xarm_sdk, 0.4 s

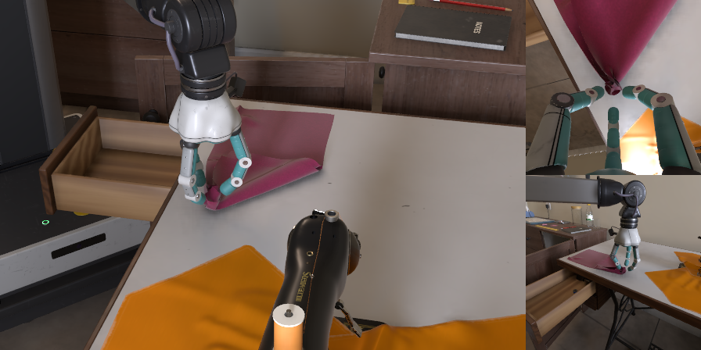R 1019 -35 807, 0 0 -100, 100 0 0, 32, tips 0 -24 147, 21 12 147, -21 12 146. Camera 1883 -502 1458, -71 46 -54, 54 84 0
arm.set_servo_cartesian([1018.5, -35.0, 806.7, 179.8, 0.1, 90.2])
arm.set_gripper_position(193)
arm.move_thumb(0.0, -24.0, 146.8)
arm.move_index(20.5, 12.0, 146.6)
arm.move_middle(-21.3, 12.4, 146.4)

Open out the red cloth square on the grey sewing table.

arm.set_servo_cartesian([1018.5, -35.0, 838.0, 179.8, 0.1, 90.2])
arm.set_gripper_position(194)
arm.move_thumb(0.0, -24.6, 146.7)
arm.move_index(21.3, 12.2, 146.5)
arm.move_middle(-21.2, 12.5, 146.4)
